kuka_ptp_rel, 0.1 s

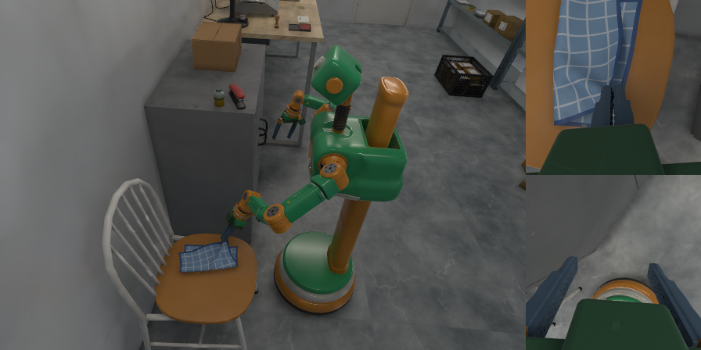R joints 125 131 -117 122 -107 87 -125, 227 -401 643, 26 0 -97, -84 -50 -22, 80. L joints 60 34 -97 93 32 -69 95, 437 164 530, 45 16 -88, 32 -95 -1, 2. Torso joints 552. Camera 275 954 1592, 2 -74 -67, -100 -6 4

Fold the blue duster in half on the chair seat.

L: PTP_REL {A1 -0.92, A2 2.04, A3 -1.17, A4 2.13, A5 -1.92, A6 2.36, A7 -1.79}
L: GRIP(3.3)
